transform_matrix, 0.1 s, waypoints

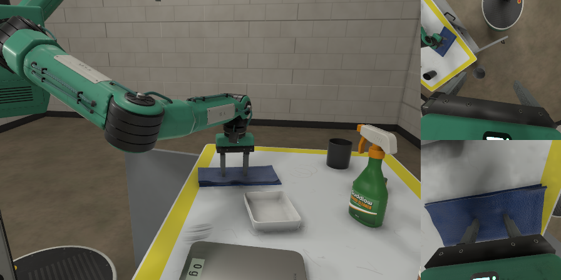R 562 -488 362, 1 0 -100, -85 52 -1, 56. L 575 -61 900, 0 0 -100, 0 100 0, 110. Camera 1 -1155 763, 55 77 -32, 82 -58 0
right matrix: -0.524 -0.852 0.006 0.562 -0.852 0.524 -0.001 -0.488 -0.002 -0.006 -1.000 0.362; gripper: 0.056
left matrix: -1.000 -0.001 -0.002 0.575 -0.001 1.000 0.002 -0.061 0.002 0.002 -1.000 0.900; gripper: 0.110

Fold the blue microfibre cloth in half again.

right matrix: -0.535 -0.845 0.000 0.562 -0.845 0.535 0.004 -0.487 -0.003 0.002 -1.000 0.358
left matrix: -1.000 -0.001 -0.001 0.576 -0.001 1.000 0.001 -0.062 0.001 0.001 -1.000 0.900
